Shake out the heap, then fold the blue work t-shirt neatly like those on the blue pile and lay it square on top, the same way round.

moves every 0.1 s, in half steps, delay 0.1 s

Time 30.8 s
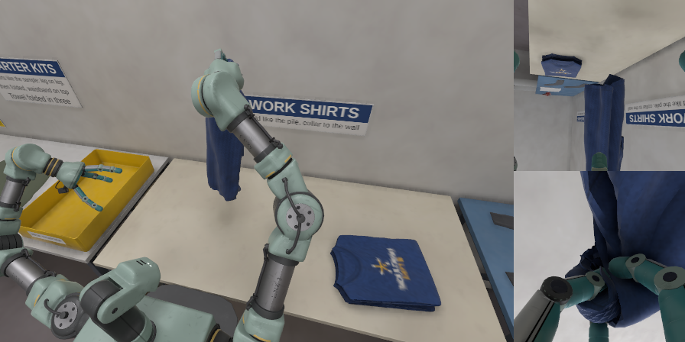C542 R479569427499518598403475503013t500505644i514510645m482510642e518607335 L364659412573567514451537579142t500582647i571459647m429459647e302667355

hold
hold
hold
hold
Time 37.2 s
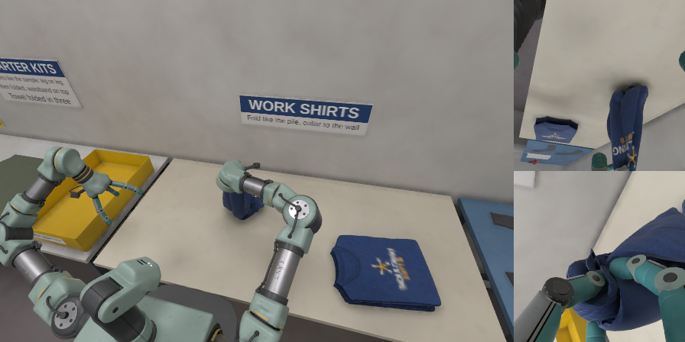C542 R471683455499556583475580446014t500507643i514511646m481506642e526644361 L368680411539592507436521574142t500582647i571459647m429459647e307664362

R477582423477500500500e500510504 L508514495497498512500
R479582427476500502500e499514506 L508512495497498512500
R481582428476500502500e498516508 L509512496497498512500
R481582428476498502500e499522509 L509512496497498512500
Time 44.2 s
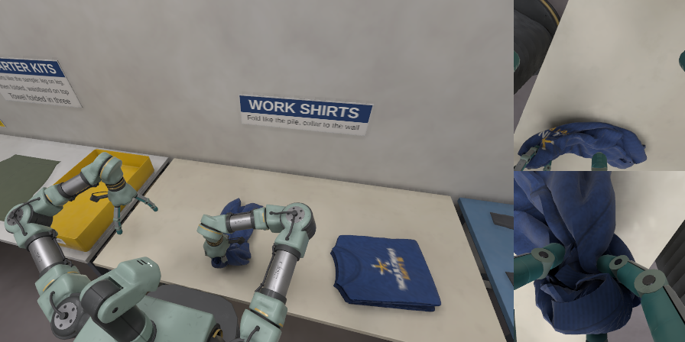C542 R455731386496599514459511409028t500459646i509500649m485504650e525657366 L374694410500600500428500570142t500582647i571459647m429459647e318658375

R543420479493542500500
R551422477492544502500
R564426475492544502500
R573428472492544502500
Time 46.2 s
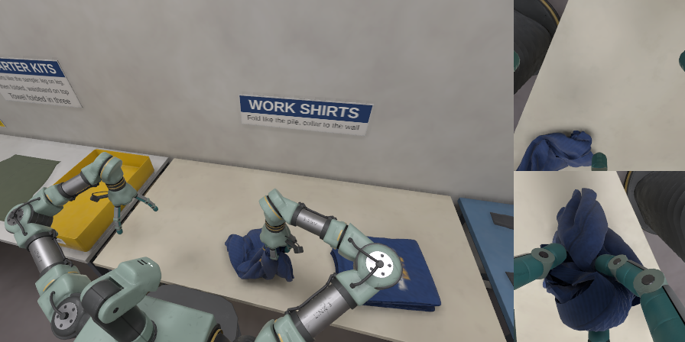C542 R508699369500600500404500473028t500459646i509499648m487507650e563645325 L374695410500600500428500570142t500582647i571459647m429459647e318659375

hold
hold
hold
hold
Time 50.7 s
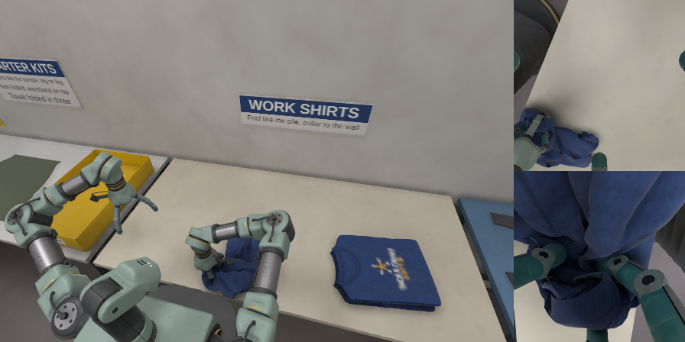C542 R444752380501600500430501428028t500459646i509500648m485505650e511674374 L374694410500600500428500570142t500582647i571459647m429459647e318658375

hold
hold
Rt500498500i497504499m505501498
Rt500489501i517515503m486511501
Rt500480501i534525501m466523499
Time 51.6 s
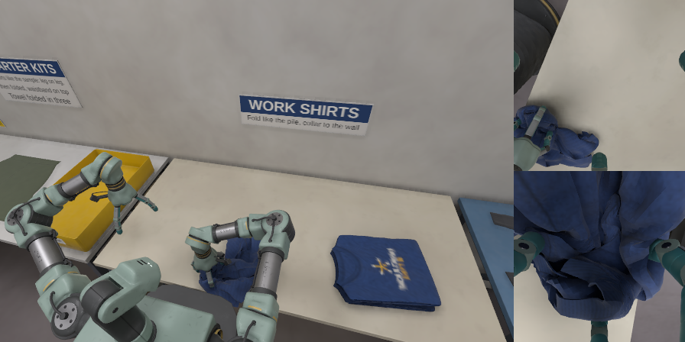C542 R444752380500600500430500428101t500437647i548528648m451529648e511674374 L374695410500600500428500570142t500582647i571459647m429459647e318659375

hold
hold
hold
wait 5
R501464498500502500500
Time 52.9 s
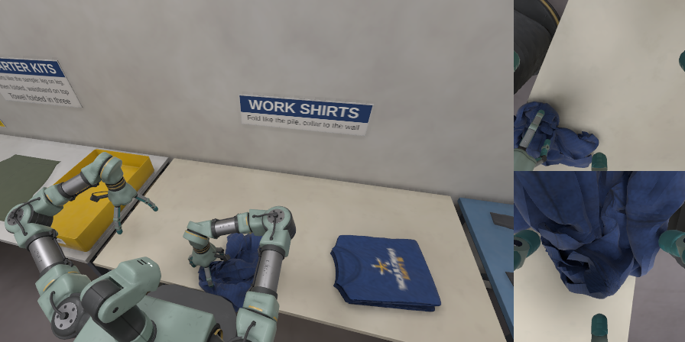C542 R444742380501600500429501430113t500435647i556533646m444532647e511669373 L374695410500600500428500570142t500582647i571459647m429459647e318659375

R502398497500508500500
R502408497499508502500
R502420497499508502500
R505434496500512500500
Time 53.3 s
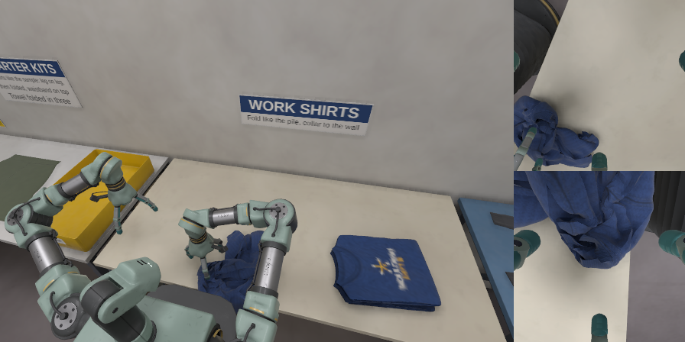C542 R444727380500600500426500433113t500435647i556533646m444532647e512659371 L374694410500600500428500570142t500582647i571459647m429459647e318659375

R508444495500516500500
R513450494500518500500
R521454492500520500500
R532456489500520500500
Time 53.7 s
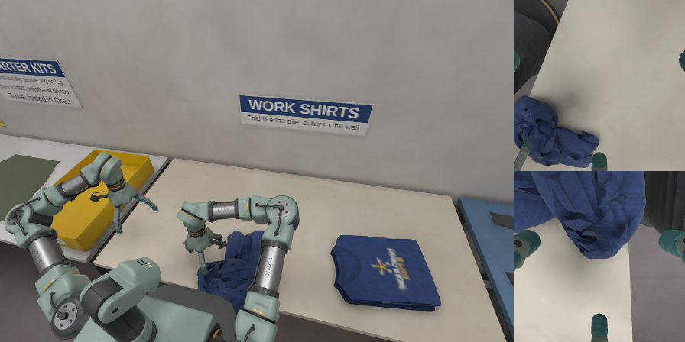C542 R445719379500600500421500439113t500435647i556533646m444532647e514653369 L374695410500600500428500570142t500582647i571459647m429459647e318659375

R541458487500520500500
R550458486500520500500
R559460484500520500500
R568462480500522500500
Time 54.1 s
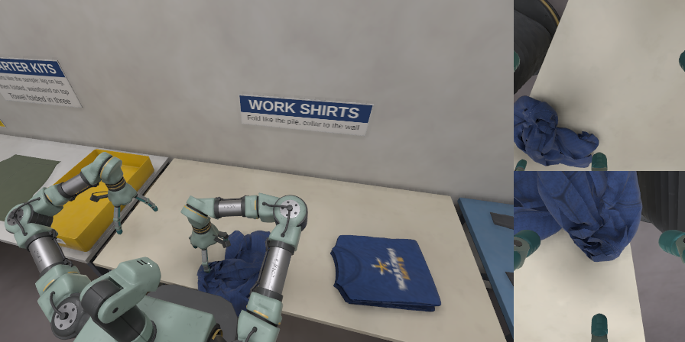C542 R451712378500600500415500448113t500435647i556533646m444532647e519649366 L374694410500600500428500570142t500582647i571459647m429459647e318659375

R576464478500522500500
R583466475500522500500
R590468475500520500500
R596470472500520500500
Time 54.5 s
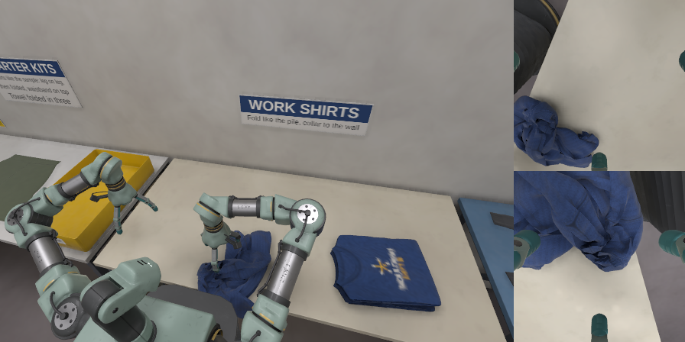C542 R462707375500600500409500458113t500435647i556533646m444532647e529647360 L374694410500600500428500570142t500582647i571459647m429459647e318659375

R604472471500520500500
R610474468500520500500
R617476468498522499500
R623478467498520499500
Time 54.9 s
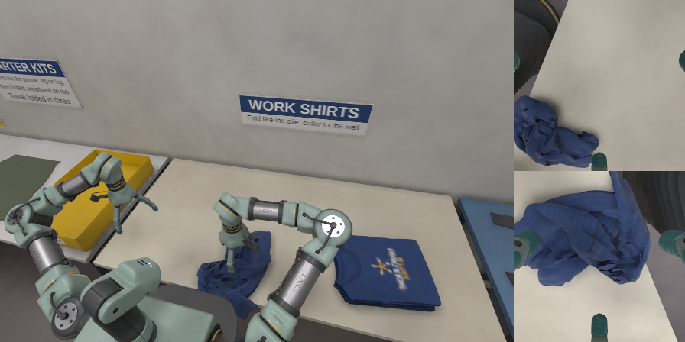C542 R478703371499600501405500468113t500435647i556533646m444532647e543645350 L374694410500600500428500570142t500582647i571459647m429459647e318659375

R628482465498522499500
R632484463500520500500
R638488462501522498500
R643490460501520498500e576516373
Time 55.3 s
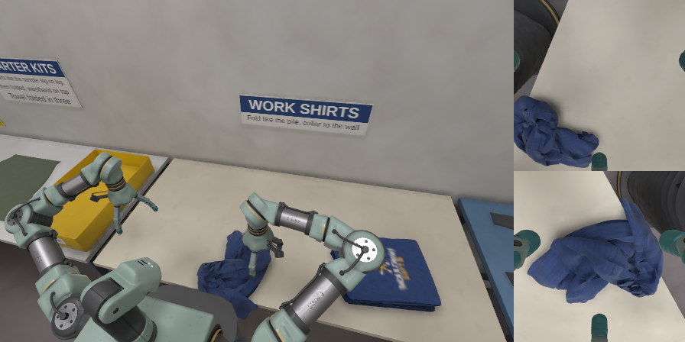C542 R498700366499600500402499479113t500435647i556533646m444532647e558646334 L374694410500600500428500570142t500582647i571459647m429459647e318659375

R639494463501520498500e565518376
R604494471
R561496481498508499500
hold
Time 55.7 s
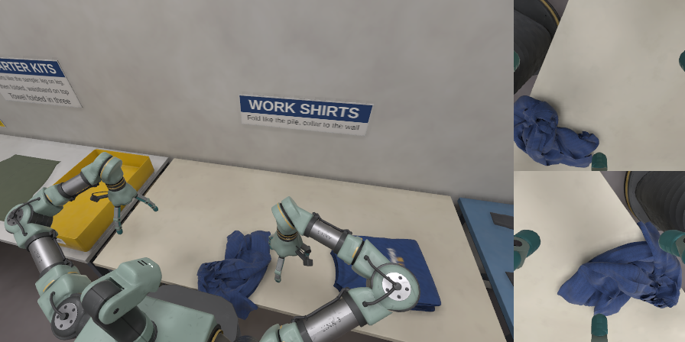C542 R517700361499600501401499489113t500435647i556533646m444532647e569649315 L374694410500600500428500570142t500582647i571459647m429459647e318659375

hold
R498498499
hold
hold
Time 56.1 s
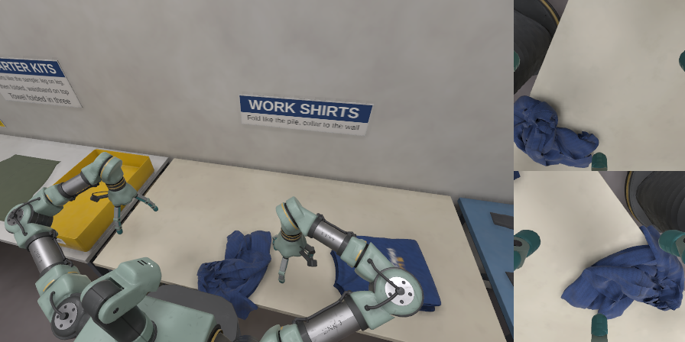C542 R519699361500600500401500490113t500435647i556533646m444532647e570649313 L374695410500600500428500570142t500582647i571459647m429459647e318659375

hold
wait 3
L515498495500514500500t500492500i493504500m507504500
L531500491500530500500t500488500i489506500m511506500
L545500487500544500500t500489500i490506500m510506500
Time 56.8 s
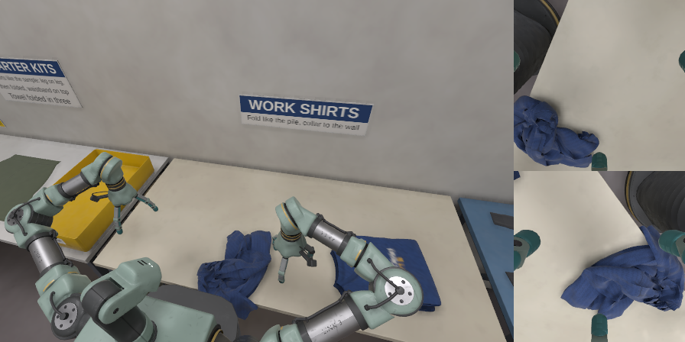C542 R519699361500600500401500490113t500435647i556533646m444532647e570649313 L374694410500600500429500570142t500580647i570460647m430460647e318658375

L550502486500548500500t500491500i491505500m509505500
L552502487500550500500t500494500i490506500m510506500
L553504485500550500500t500495500i490506500m510506500
L551504484500550500500t500495500i491505500m509505500
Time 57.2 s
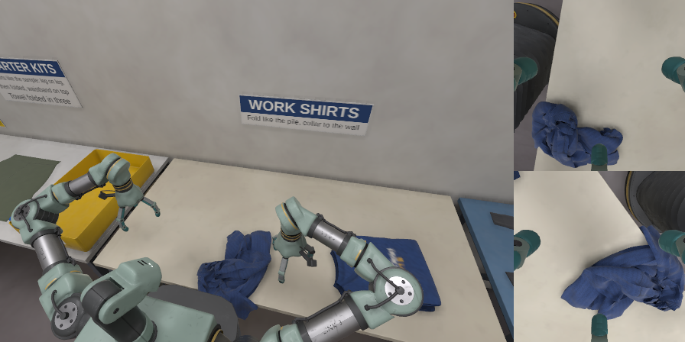C542 R519699361500600500401500490113t500435647i556533646m444532647e570649313 L382695408500600500447500585116t500567647i557467647m443467647e322657378

L551506484500550500500t500493500i490506500m510506500
L551506484501550498500t500492500i490506500m510506500
L551508484501550498500t500492500i490506500m510506500
L551508484501550498500t500492500i490506500m510506500
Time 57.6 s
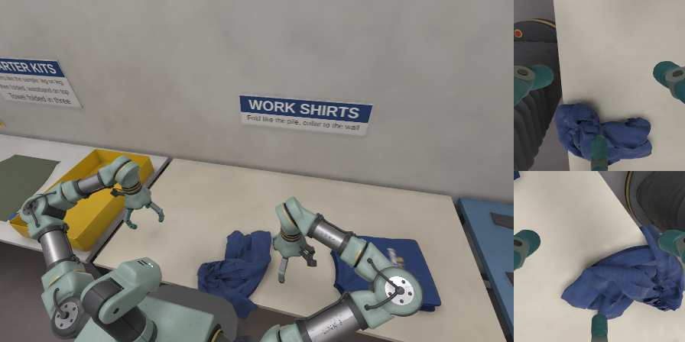C542 R519699361500600500401500490113t500435647i556533646m444532647e570649313 L390696406500600500472500596092t500559647i545474647m455474647e327656382

L550508486500548500500t500492500i490506500m510506500
L551510484500548500500t500491500i490506500m510506500
L551510484500550500500t500490500i495503500m505503500
L551512484500550500500t500488500i495503500m505503500
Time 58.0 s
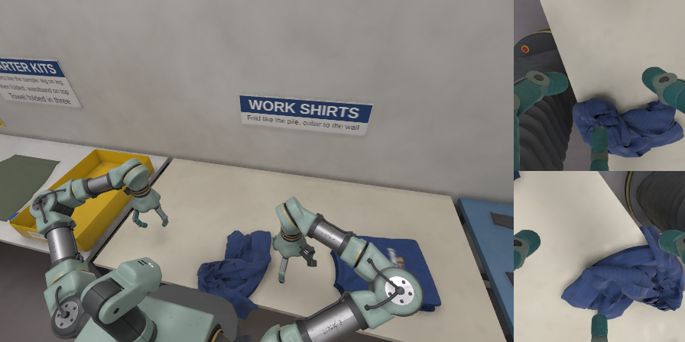C542 R519699360500600500401500490113t500435647i556533646m444532647e570649313 L398698404500600500498500600068t500549647i533481647m467481647e332656386

L551512484500550500500t500488500
L551512484500550500500t500496499i493504498m507504498
L551512484500550500500t500489497i484509494m516509494
L550512483501550498500t500497500i501500500m499500500
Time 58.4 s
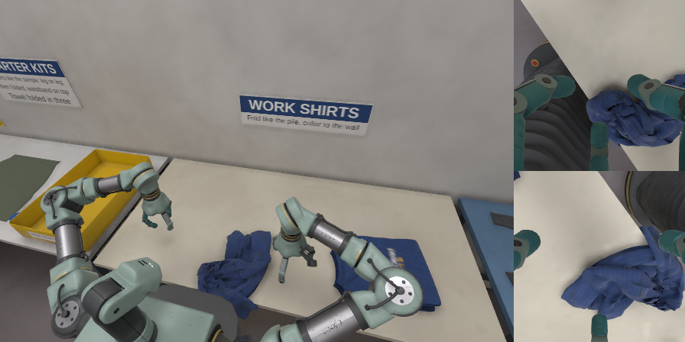C542 R519699360500600500401500490113t500435647i556533646m444532647e570649313 L406700402500600500525500597052t500536647i528484647m472484647e338656390

L550514483501550498500
L551514482500550500500i509495503m491495503
L553514483500550500500
L553514483500548500500
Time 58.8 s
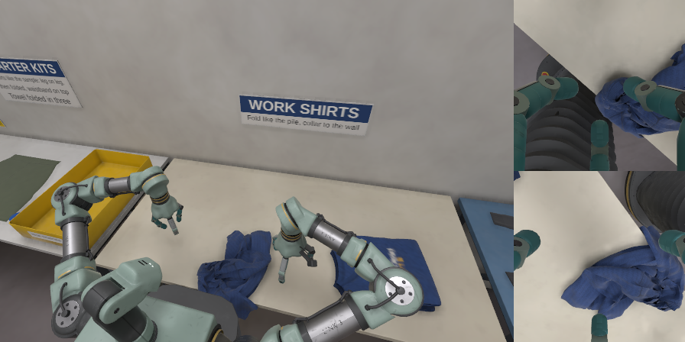C542 R519699360500600500401500490113t500435647i556533646m444532647e570649313 L414702400500600500549500587048t500533647i528485646m473485646e345655393

L551514484500548500500
L550516483500548500500
L550516483500550500500
L551518482499550497500
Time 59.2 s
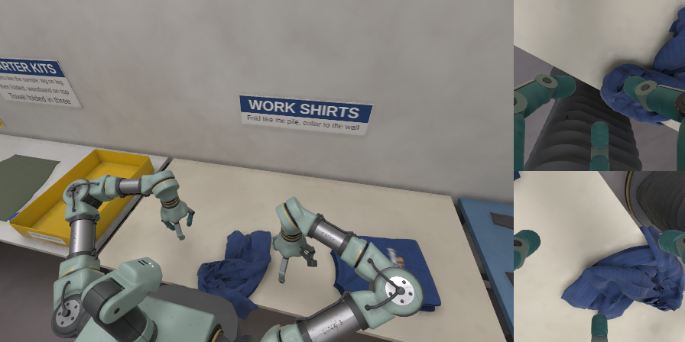C542 R519700360500600500401500490113t500435647i556533646m444532647e570649313 L422705398499600500570500571050t500533647i529484647m471484647e353655396

L551520482499550497500
L551522482499550497500
L551522482500550500500
L551522482500550500500
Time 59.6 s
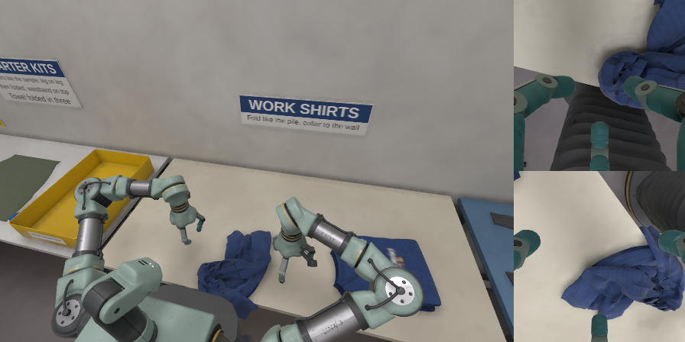C542 R519700360500600500401500490113t500435647i556533646m444532647e570649313 L430708395500600500587500550050t500533647i529484647m471484647e360656399

L551524482500550500500
L551526482501550498500
L551528482501550498500
L551528482501550498500
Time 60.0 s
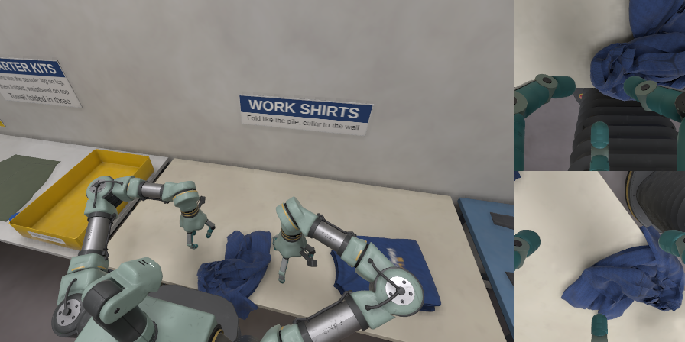C542 R519700360500600500401500490113t500435647i556533646m444532647e570649313 L438712393500600500597500525050t500533647i529484647m471484647e369657401

L549530481500550500500
L549530481500550500500
L549532481500548500500
L551532482501548498500
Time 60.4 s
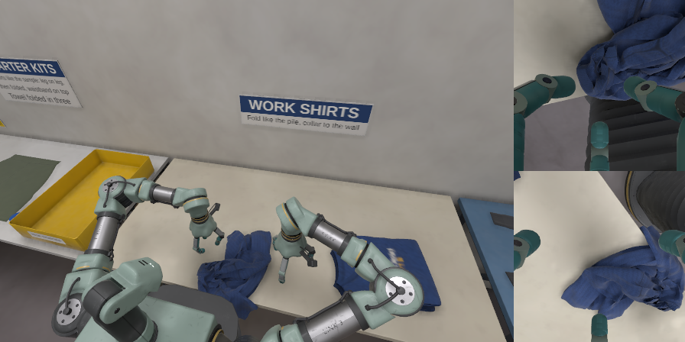C542 R519700360500600500401500490113t500435647i556533646m444532647e570649313 L446717390500600500600500498050t500533647i529484647m471484647e377658402

L552534480501550498500
L552534480501550498500
L550534479500550500500
L550536479500550500500
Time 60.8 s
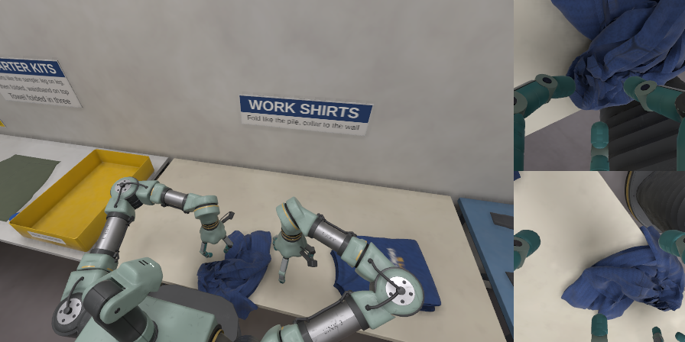C542 R519700360500600500401500490113t500435647i556533646m444532647e570649313 L455722388500600500596500472050t500533647i529484647m471484647e386660402

L550536479500550500500
L550536479501550498500
L546534481501546498500
L534524486501534498500
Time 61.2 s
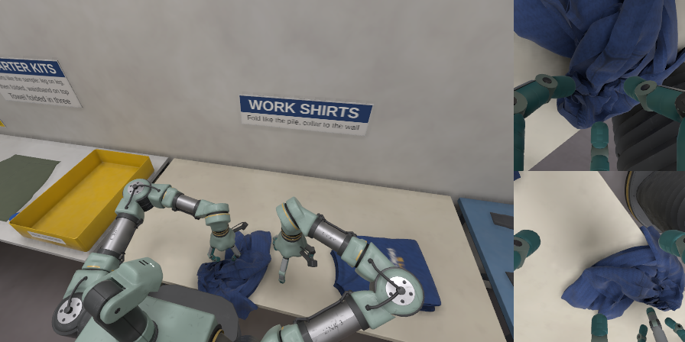C542 R519700360500600500401500490113t500435647i556533646m444532647e570649313 L463728385500600500585500448050t500533647i529484647m471484647e395663402

L518514490500520500500
hold
L499500497
hold
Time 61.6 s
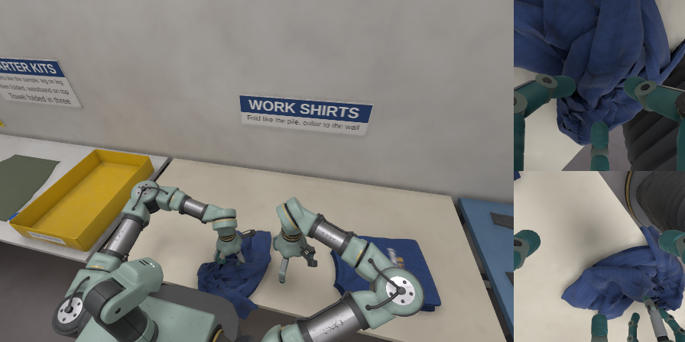C542 R519700360500600500401500490113t500435647i556533646m444532647e570649313 L467732383500600500577500436050t500533647i529484647m471484647e400664401

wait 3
L496498500
L494498499
hold
hold
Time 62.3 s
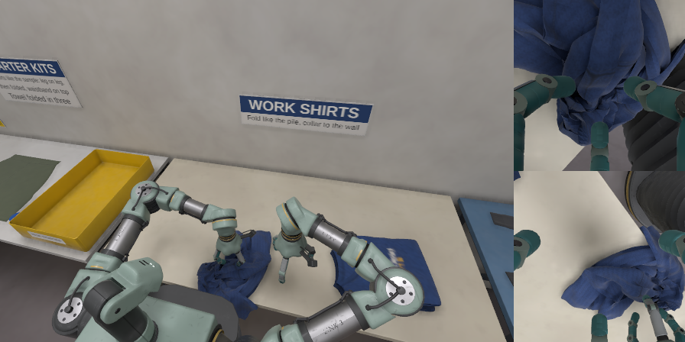C542 R519700360500600500401500490113t500435647i556533646m444532647e570649313 L467732383500600500576500435050t500533647i529484647m471484647e400664401

hold
hold
L497516501
L496534502
L498552503
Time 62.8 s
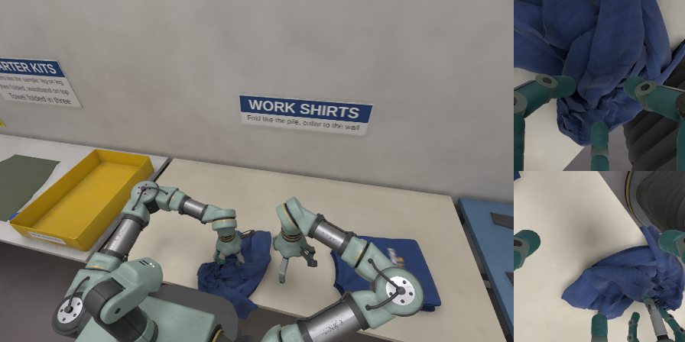C542 R519700360500600500401500490113t500435647i556533646m444532647e570649313 L467733383500600500576500435050t500533647i529484647m471484647e400664401

L499558502
L498560499
L498556499
L497542498
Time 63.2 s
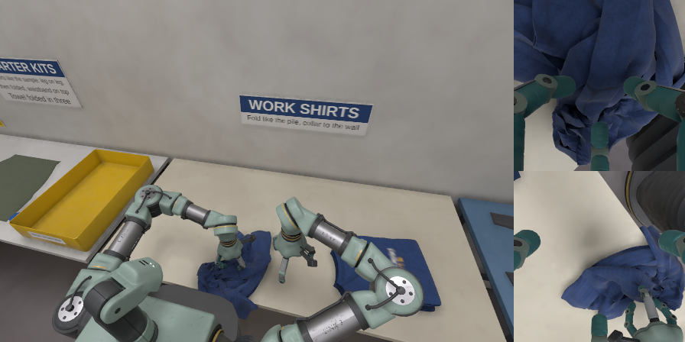C542 R519700360500600500401500490113t500435647i556533646m444532647e570649313 L467742384500600500576500436050t500533647i529484647m471484647e400670402

hold
R497496498
hold
hold
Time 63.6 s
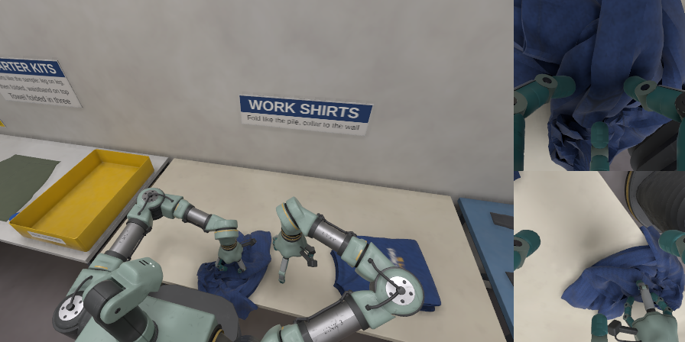C542 R519699360500600500401500490113t500435647i556533646m444532647e570649313 L467746384500600500576500436050t500533647i529484647m471484647e401674402

hold
L498498499t500494500i495502500m505502500
hold
Lt500494500i495502500m505502500
Lt500494500i495503500m505503500
Lt500494500i496503500m504503500
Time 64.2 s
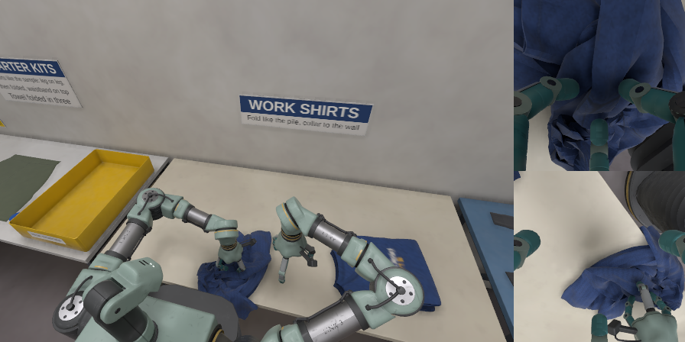C542 R519699360500600500401500490113t500435647i556533646m444532647e570649313 L467746384500600500576500436041t500528647i525486647m475486647e401674402

Lt500494500i496503500m504503500
Lt500494500i495503500m505503500
Lt500494500i495503500m505503500
Lt500494500i495503500m505503500
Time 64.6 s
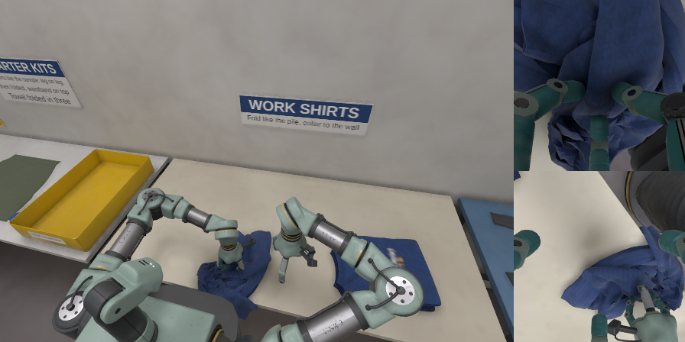C542 R519699360500600500401500490113t500435647i556533646m444532647e570649313 L467746384500600500576500436028t500521647i520489647m480489647e401674402

Lt500494500i495503500m505503500
Lt500494500i495503500m505503500
Lt500494500i495503500m505503500
Lt500494500i495503500m505503500
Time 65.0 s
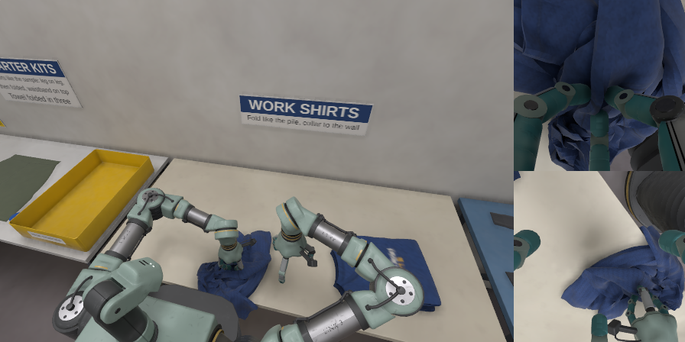C542 R519699360500600500401500490113t500435647i556533646m444532647e570649313 L467746384500600500576500436015t500513647i514492647m486492647e401674402

Lt500494499i494503499m506503499
Lt500494499i494503499m506503499
Lt500494499i493503499m506503499
Lm506503499
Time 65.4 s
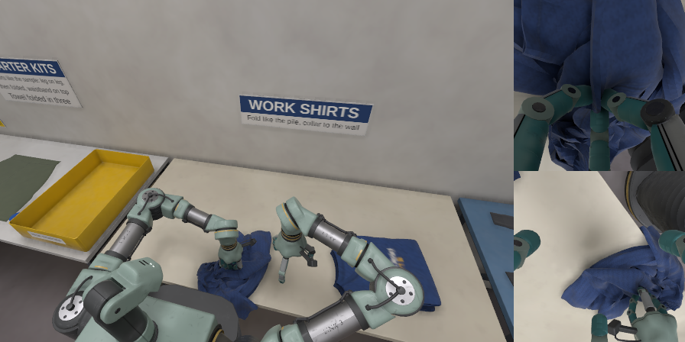C542 R519699360500600500401500490113t500435647i556533646m444532647e570649313 L467746384500600500576500436006t500507647i512494648m490494647e401674402

Lt500494499i496502498m506503499
Lt500494499m506503499
Lt500498499m507504499
Lt500497498i495504497
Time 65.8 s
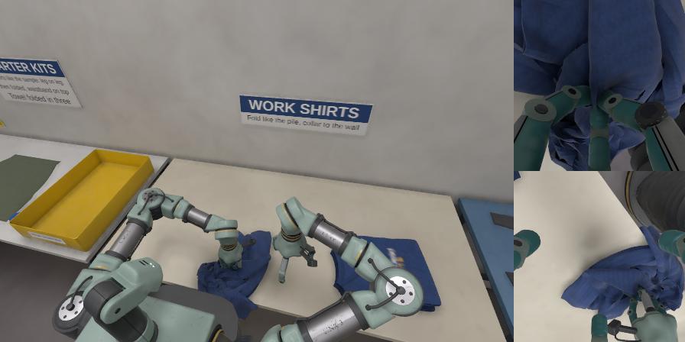C542 R519699360500600500401500490113t500435647i556533646m444532647e570649313 L467746384500600500576500436002t500505648i511492649m493496648e401674402

Lt500492496i488508494m510506494
Lt500486493i482511490m516509489
Lt500483491i478513486m520511485
Lt500483490
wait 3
L497472501500486500500
L496448502500470500500
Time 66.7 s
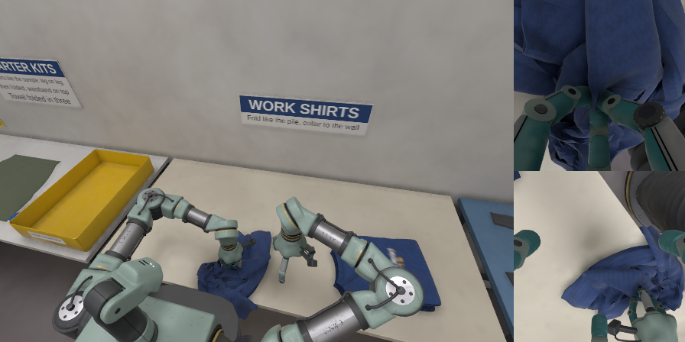C542 R519699360500600500401500490113t500435647i556533646m444532647e570649313 L467746384500600500576500436000t500504648i511493649m494496649e401674402

L493426503500458500500
L492418505500452500500e488470500
L490420505500450500500e484468500
L489422507500450500500
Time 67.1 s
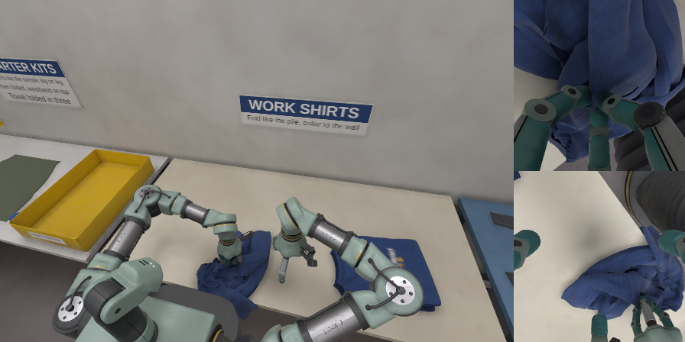C542 R519699360500600500401500490113t500435647i556533646m444532647e570649313 L467738384500600500587500450000t500504648i511493649m494496649e399669402

L487430511500450500500
L487436511500450500500
L486446512500450500500
L484452511500450500500
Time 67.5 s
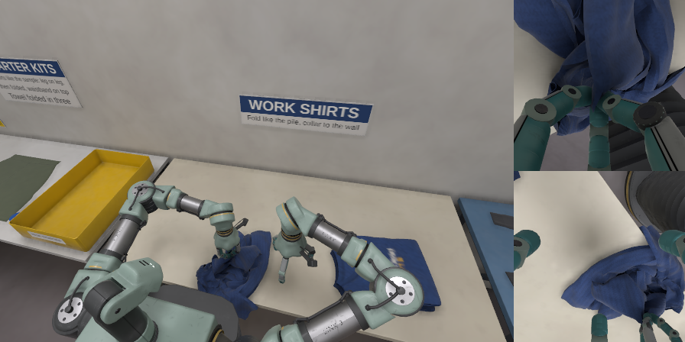C542 R519699360500600500401500490113t500435647i556533646m444532647e570649313 L465727386500600500597500475000t500504648i511493649m494496649e397664402

L480460514500450500500
L476464516500450500500
L473468518500450500500
L469470521500450500500
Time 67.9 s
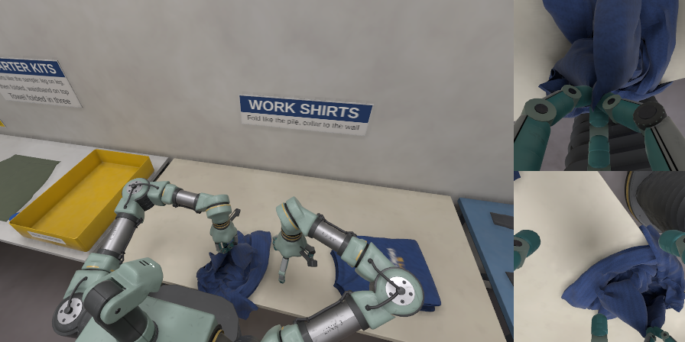C542 R519699360500600500401500490113t500435647i556533646m444532647e570649313 L463720388500600500600500501000t500504648i511493649m494496649e394661402

L463472522500450500500
L459472525500450500500
L453474528500450500500
L450476528500450500500
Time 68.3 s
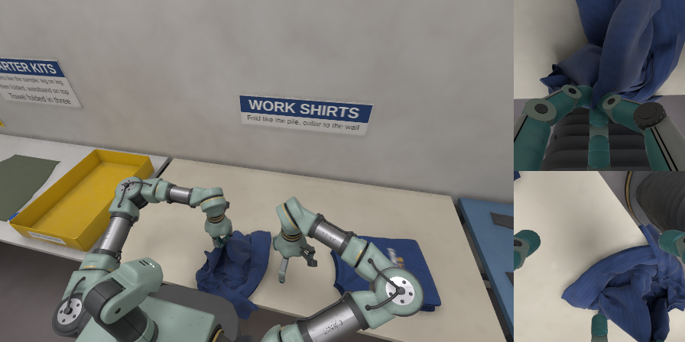C542 R519699360500600500401500490113t500435647i556533646m444532647e570649313 L458716392500600500596500528000t500504648i511493649m494496649e388659402

L446476531500450500500
L444478531500450500500
L444480531500450500500
L441482532500450500500
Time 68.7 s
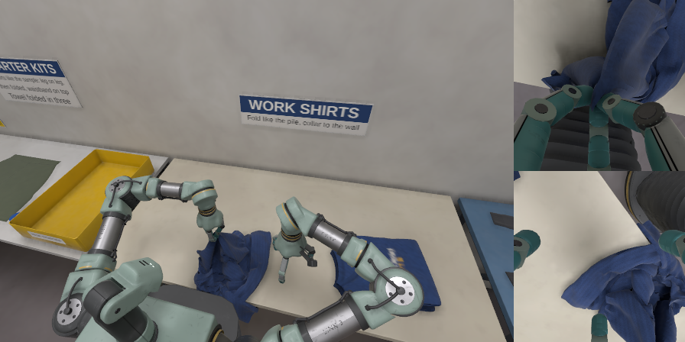C542 R519699360500600500401500490113t500435647i556533646m444532647e570649313 L450713397500600500585500552000t500504648i511493649m494496649e380659402

L440484534502450501500
L440484534502450501500
L438488533500450500500
L438490533500450500500
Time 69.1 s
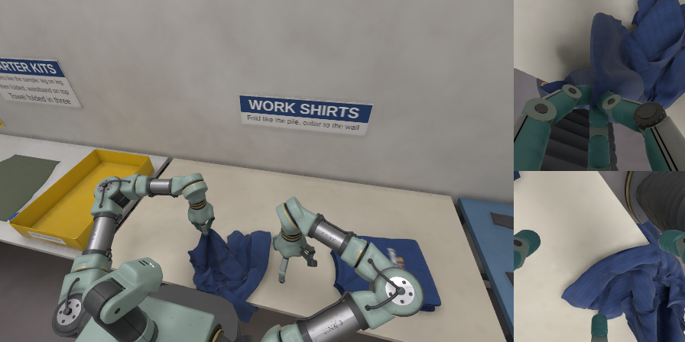C542 R519699360500600500401500490113t500435647i556533646m444532647e570649313 L442711402500600500568500573000t500504648i511494649m494496649e371658401

L438492533500450500500e448514494
L439494531500450500500
L441496532500450500500
L441500532500450500500
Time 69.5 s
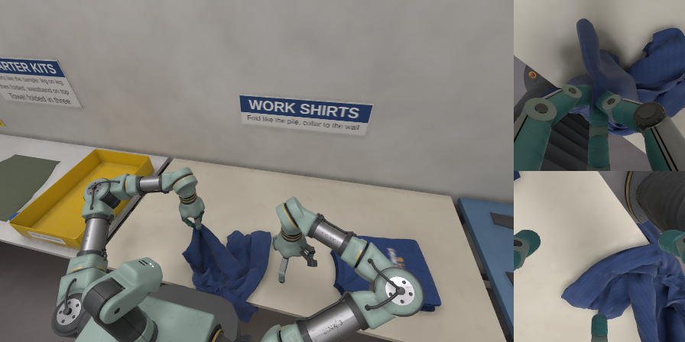C542 R519699360500600500401500490113t500435647i556533646m444532647e570649313 L432709407500600500547500589000t500504648i511494649m494496649e363659400

L441502532502450501500
L438504533502450501500
L436508532500452500500t500484491
L434510532500450500500
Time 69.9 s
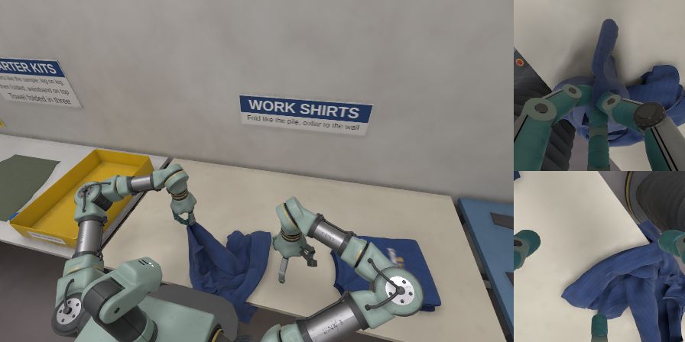C542 R519699360500600500401500490113t500435647i556533646m444532647e570649313 L424710412500600500521500598000t500504648i511494649m494496649e355661399

L434512532500450500500
L432514531500450500500
L431518533500450500500
L430520535500450500500
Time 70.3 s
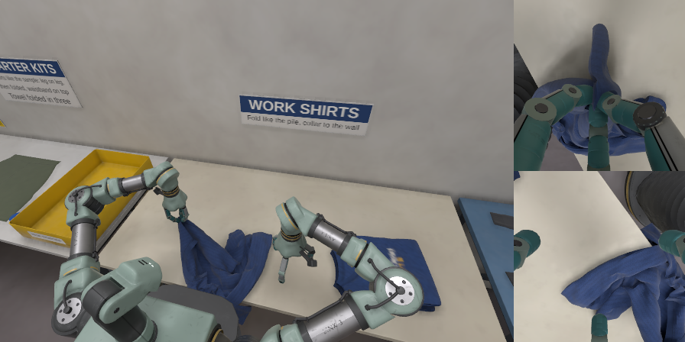C542 R519699360500600500401500490113t500435647i556533646m444532647e570649313 L414712418500600500495500600000t500504648i511494649m494495649e347664396

L430522535500450500500
L428524534502450501500
L428526534502450501500
L429526532502454501500
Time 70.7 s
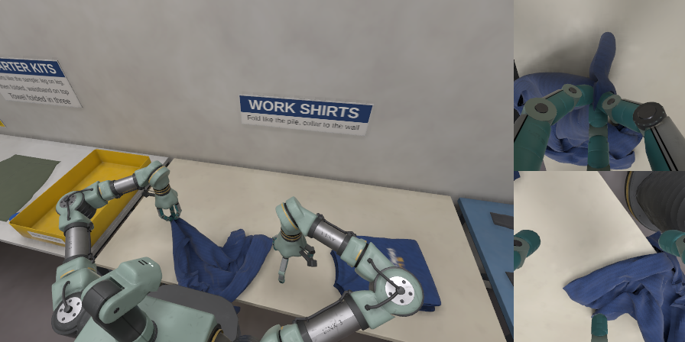C542 R519699360500600500401500490113t500435647i556533646m444532647e570649313 L403716423500600500469500595000t500504648i512494649m494495649e340667393

L448518525500466500500
L468510514500480500500
hold
hold
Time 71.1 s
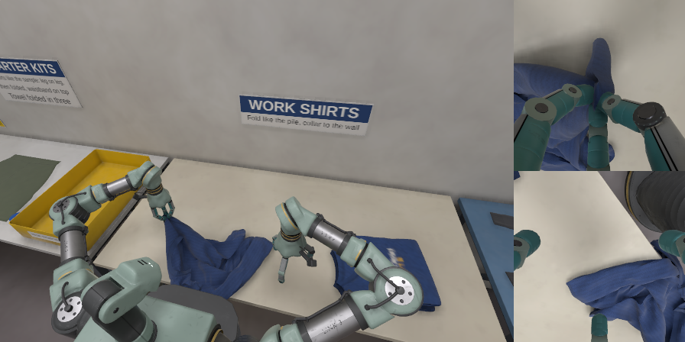C542 R519699360500600500401500490113t500435647i556533646m444532647e570649313 L394719428500600500450500587000t500504647i512494649m494495649e335670391

hold
hold
hold
hold
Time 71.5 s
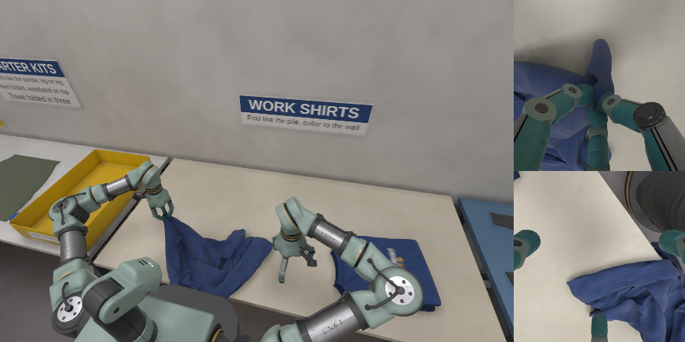C542 R519699360500600500401500490113t500435647i556533646m444532647e570649313 L394719428500600500449500586000t500504647i512494649m494495649e335670390

L502498497
hold
hold
hold
